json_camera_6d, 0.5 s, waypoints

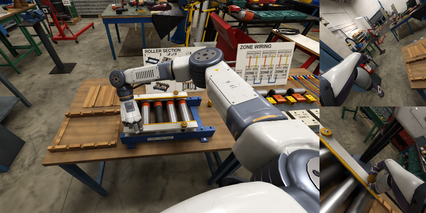R -102 90 624, 0 69 73, 34 68 -65, 23, tips 15 30 124, 24 67 125, 7 67 125, -10 40 59, -21 40 53. L -530 51 181, -19 35 92, 41 88 -25, 96, tips 15 12 123, 21 -106 124, 4 -106 125, -13 -107 122, -28 -104 102. Base. Camera 649, 0 -69 -72
{"right": {"position": [-0.102, 0.090, 0.624], "rotation": [0.940, -0.250, 0.232, 0.341, 0.681, -0.648], "gripper": 0.023, "thumb": [0.015, 0.030, 0.124], "index": [0.024, 0.067, 0.125], "middle": [0.007, 0.067, 0.125], "ring": [-0.010, 0.040, 0.059], "little": [-0.021, 0.040, 0.053]}, "left": {"position": [-0.530, 0.051, 0.181], "rotation": [0.891, -0.329, 0.312, 0.411, 0.876, -0.251], "gripper": 0.096, "thumb": [0.015, 0.012, 0.123], "index": [0.021, -0.106, 0.124], "middle": [0.004, -0.106, 0.125], "ring": [-0.013, -0.107, 0.122], "little": [-0.028, -0.104, 0.102]}, "base": [0.000, 0.000, 0.000]}

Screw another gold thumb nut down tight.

{"right": {"position": [-0.101, 0.091, 0.624], "rotation": [0.777, 0.458, -0.433, -0.630, 0.566, -0.532], "gripper": 0.008, "thumb": [0.018, 0.047, 0.119], "index": [0.023, 0.060, 0.123], "middle": [0.006, 0.059, 0.122], "ring": [-0.010, 0.041, 0.057], "little": [-0.021, 0.040, 0.052]}, "left": {"position": [-0.530, 0.049, 0.180], "rotation": [0.892, -0.328, 0.312, 0.411, 0.876, -0.251], "gripper": 0.096, "thumb": [0.015, 0.012, 0.123], "index": [0.021, -0.106, 0.124], "middle": [0.004, -0.106, 0.125], "ring": [-0.013, -0.107, 0.122], "little": [-0.028, -0.104, 0.102]}, "base": [0.000, 0.000, 0.000]}
